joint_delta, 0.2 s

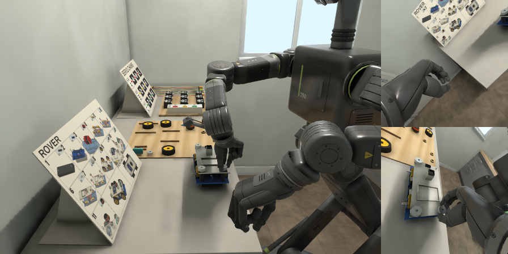R joints 86 -7 -101 68 106 -113 -153, 372 33 85, 0 0 -100, -63 -77 1, 21, tips 15 29 124, 24 66 125, 6 64 125, -10 41 66, -22 39 59. L joints 116 85 -120 111 90 -48 0, 428 382 151, 0 0 -100, -91 42 0, 5, tips 15 -37 124, 24 -56 125, 6 -57 125, -10 -40 66, -22 -39 60. Torso joints 336. Base. Camera 641 809 551, -18 -91 -38, -98 20 0

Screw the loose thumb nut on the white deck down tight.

R499504503498505503515496t500502500i500497500m500497500l500500500 L500500500500500500499501t500501500i500500500m499501500r500500500l500500500 B500500500
